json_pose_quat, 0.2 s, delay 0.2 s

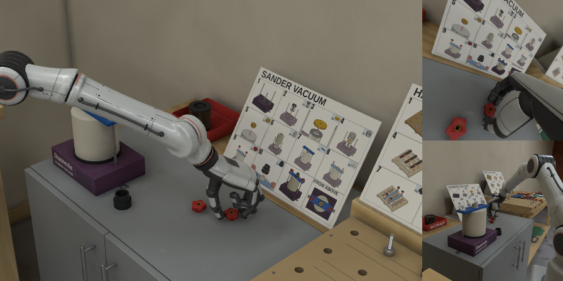R 538 -610 25, -1 0 -100, 80 -60 -1, 41, tips 21 35 176, 34 98 178, 9 97 178, -14 57 94, -30 56 84. Base. Camera -686 -1413 1114, 70 50 -51, 59 -81 1
{"arm": {"position": [0.538, -0.610, 0.025], "rotation": [0.003, -0.894, -0.449, 0.003], "gripper": 0.041, "thumb": [0.021, 0.035, 0.176], "index": [0.034, 0.098, 0.178], "middle": [0.009, 0.097, 0.178], "ring": [-0.014, 0.057, 0.094], "little": [-0.030, 0.056, 0.084]}, "base": [0.000, 0.000, 0.000]}

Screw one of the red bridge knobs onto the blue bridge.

{"arm": {"position": [0.538, -0.610, 0.023], "gripper": 0.032, "thumb": [0.021, 0.039, 0.176], "index": [0.034, 0.092, 0.178], "middle": [0.009, 0.092, 0.178], "little": [-0.029, 0.056, 0.085]}}
